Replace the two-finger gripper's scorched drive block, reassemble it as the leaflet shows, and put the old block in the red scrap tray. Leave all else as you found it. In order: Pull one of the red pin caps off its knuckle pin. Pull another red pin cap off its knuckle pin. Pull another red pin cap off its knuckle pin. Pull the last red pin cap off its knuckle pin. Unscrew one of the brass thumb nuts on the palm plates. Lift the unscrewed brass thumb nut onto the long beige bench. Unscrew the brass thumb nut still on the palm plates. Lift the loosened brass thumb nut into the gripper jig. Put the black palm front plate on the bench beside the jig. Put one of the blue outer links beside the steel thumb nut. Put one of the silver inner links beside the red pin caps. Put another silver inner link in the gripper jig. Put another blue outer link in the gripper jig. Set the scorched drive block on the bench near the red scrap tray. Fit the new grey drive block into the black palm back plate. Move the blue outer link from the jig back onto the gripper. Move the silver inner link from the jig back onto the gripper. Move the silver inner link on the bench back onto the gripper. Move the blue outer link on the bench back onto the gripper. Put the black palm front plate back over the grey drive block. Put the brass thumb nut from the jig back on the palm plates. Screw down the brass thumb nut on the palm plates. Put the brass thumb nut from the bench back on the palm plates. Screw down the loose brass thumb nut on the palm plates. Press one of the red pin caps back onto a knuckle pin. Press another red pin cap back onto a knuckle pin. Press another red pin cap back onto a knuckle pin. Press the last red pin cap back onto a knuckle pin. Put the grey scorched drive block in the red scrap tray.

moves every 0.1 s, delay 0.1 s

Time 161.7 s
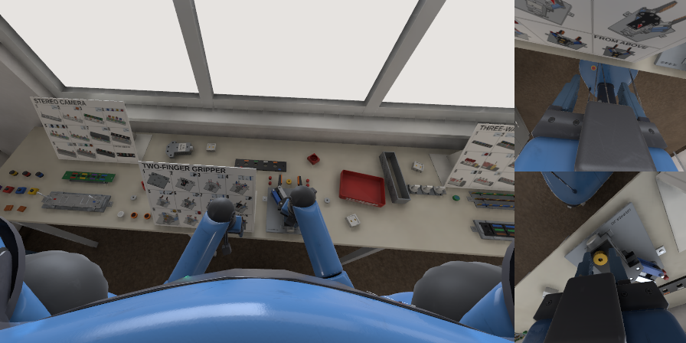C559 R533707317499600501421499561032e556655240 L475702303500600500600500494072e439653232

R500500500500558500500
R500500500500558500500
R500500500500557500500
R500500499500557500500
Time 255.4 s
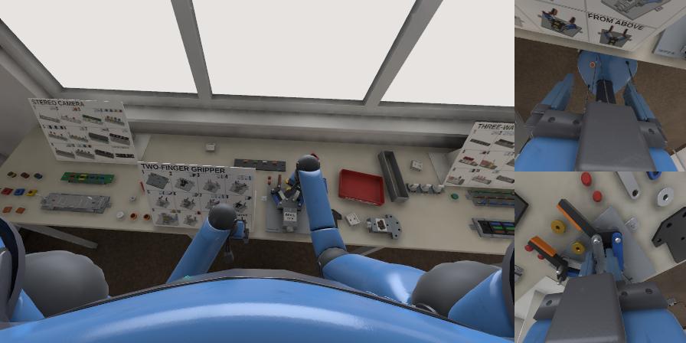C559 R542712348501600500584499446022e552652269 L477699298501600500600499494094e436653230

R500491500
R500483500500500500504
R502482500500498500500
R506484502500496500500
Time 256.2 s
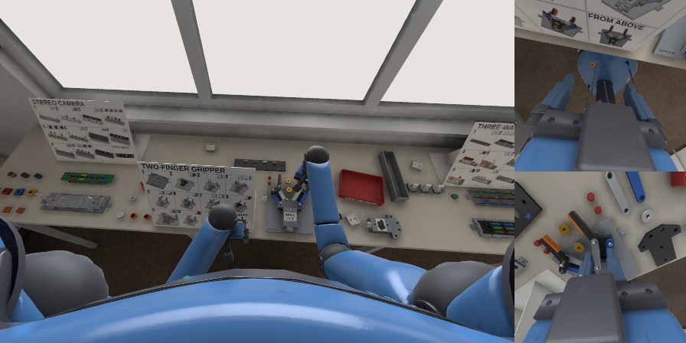C559 R549702352501600500591499457026e553651272 L477699298501600500600499494094e436653230

R538499520500480500500
R534501519500482499500
R528503516500485499500
R521506513500489500500
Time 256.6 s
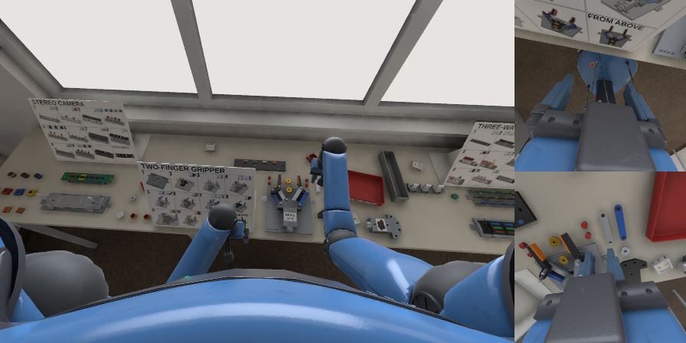C559 R565703360501600500599499485026e557648280 L477699298501600500600499494094e436653230

R513511509501493500500
R506517504500496499500
R502523501
R500525500
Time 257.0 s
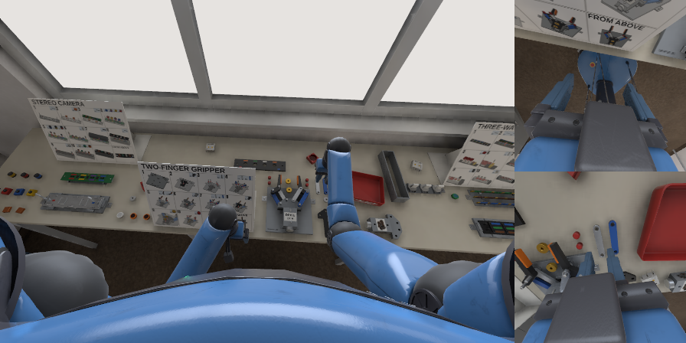C559 R570709364501600500600499495026e559646285 L477699298501600500600499494094e436653230

R499520500501500500500
R499512500
R500506500
hold
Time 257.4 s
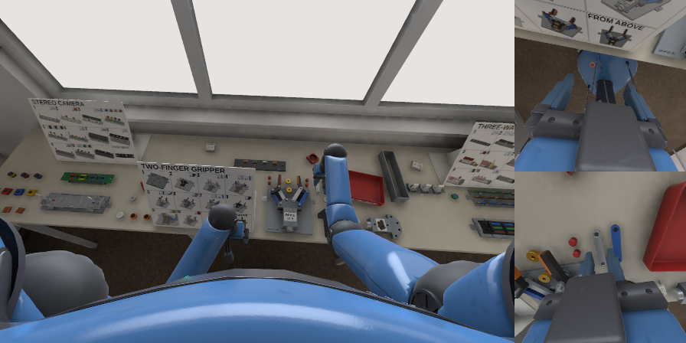C559 R570717364501600500600499495026e559646286 L477699298501600500600499494094e436653230

hold
hold
hold
R499507500
R499513501
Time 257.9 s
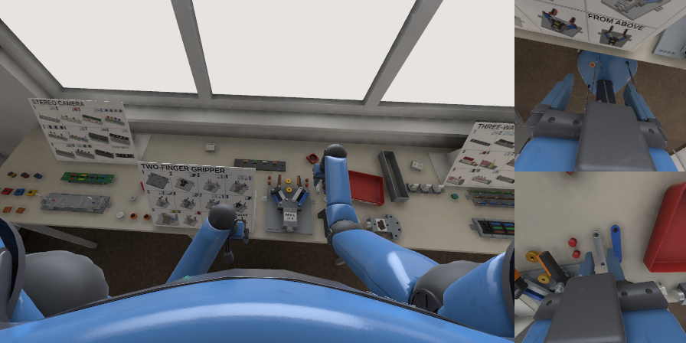C559 R570717364501600501600499495026e560646286 L477699298501600500600499494094e436653230

R500514501
R500511501
R500506500
hold
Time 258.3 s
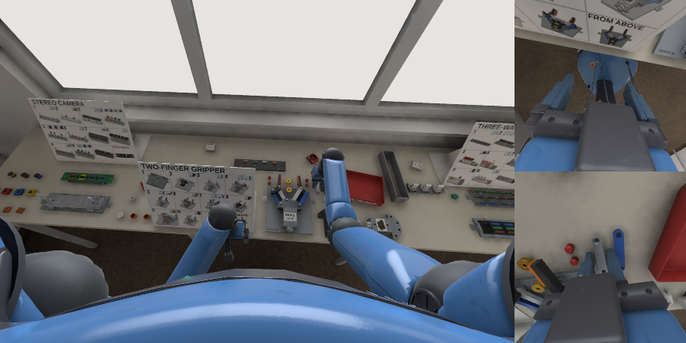C559 R570723364501600500600499495026e560645287 L477699298501600500600499494094e436653230

hold
R500500500500500500483
R500500500
hold
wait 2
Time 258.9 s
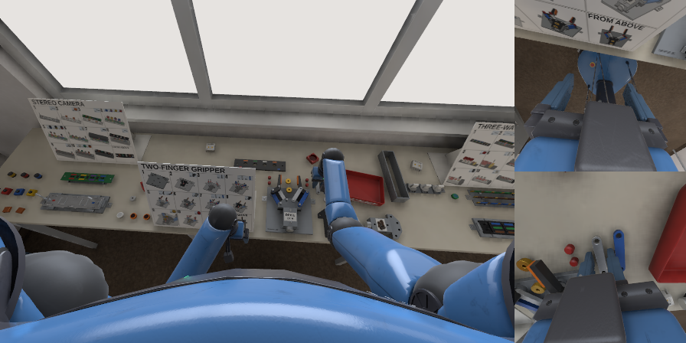C559 R570723364501600500600499495025e560645288 L477699298501600500600499494094e436653230

hold
hold
R500499500500500500494
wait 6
R500492500
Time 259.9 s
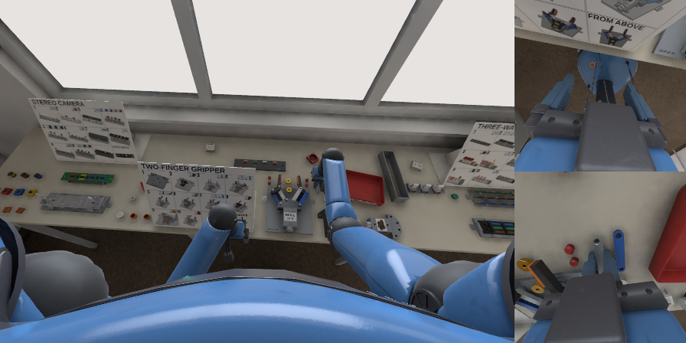C559 R570723364501600500600499495015e560645288 L477699298501600500600499494094e436653230

R500483501
R500473501
R500466500
R500467499
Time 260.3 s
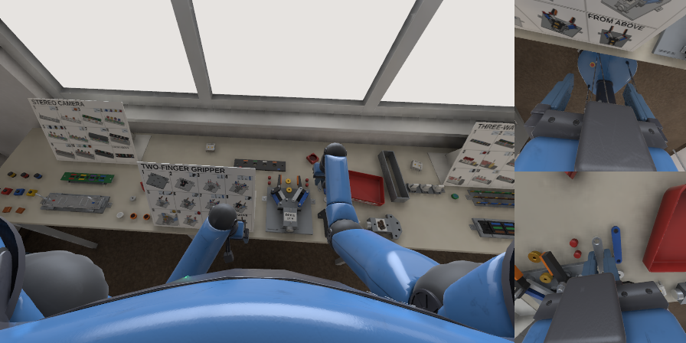C559 R570714365501600501600499495015e559645286 L477699298501600500600499494094e436653230

R498473498499499500500
R493481497499498500500
R487487496500496500500
R478492493500493500500
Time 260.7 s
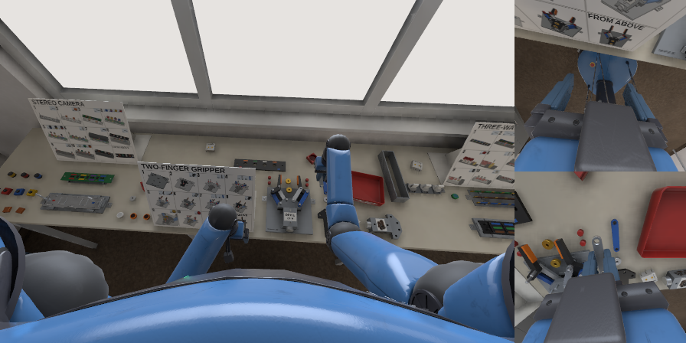C559 R568703364501600500600499497015e559646285 L477699298501600500600499494094e436653230

R470496491500490500500
R463499487499487500500
R457499483499484501500
R453499484500483501500
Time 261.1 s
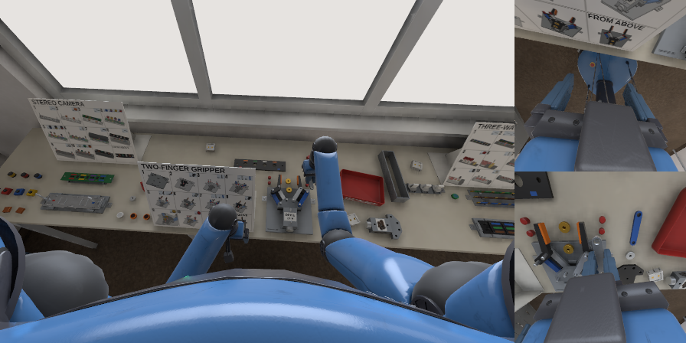C559 R553702359501600500599499515015e555648280 L477699298501600500600499494094e436653230

R453500486500483500500
R459501487500485500500
R466502489500489501500
R475506491500492501500
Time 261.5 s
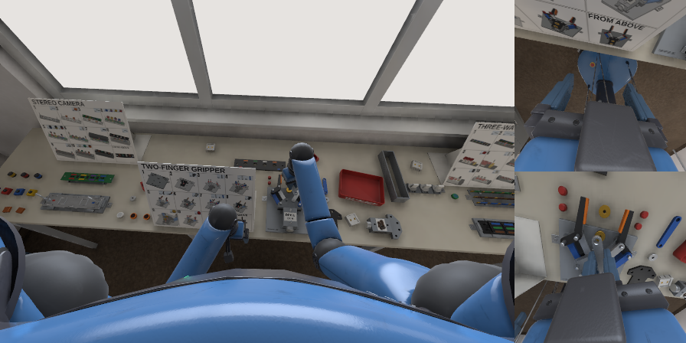C559 R534702352501600501592499538015e550650275 L477699298501600500600499494094e436653230

R483510493500494500500
R490510496500496500500
R495507498
R498504499
